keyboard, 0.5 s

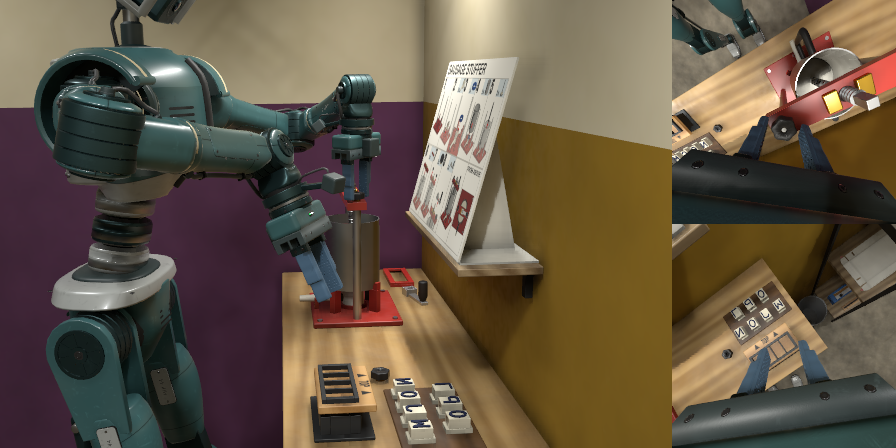R -15 300 1024, 40 91 -13, -32 0 -95, 40. L 40 242 1514, -1 100 1, 60 -1 80, 43. Base. Camera 1326, 0 20 98, 100 1 0

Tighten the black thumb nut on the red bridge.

L> a1 q3
